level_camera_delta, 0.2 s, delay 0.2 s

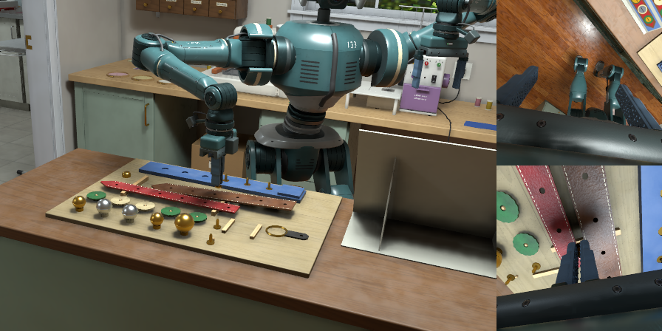R -45 499 1212, 0 100 -1, 38 1 92, 5. L 512 259 1380, 0 100 0, -97 0 -23, 110. Base. Camera 581, 2 35 94, 100 -6 0

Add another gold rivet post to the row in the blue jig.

R474509597501496501495 L500500500500500500500 B500500500
